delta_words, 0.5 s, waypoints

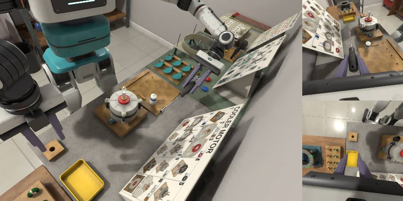R -209 454 209, 0 100 0, 69 0 72, 39. L 243 535 535, -51 70 -51, -70 1 71, 33. Base. Camera 654, 10 76 64, 99 -13 0

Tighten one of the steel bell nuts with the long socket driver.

R right 0 L left 50 up 104 away 16 tipaway 13 cw 19 tipright 20 close 33 B500500500
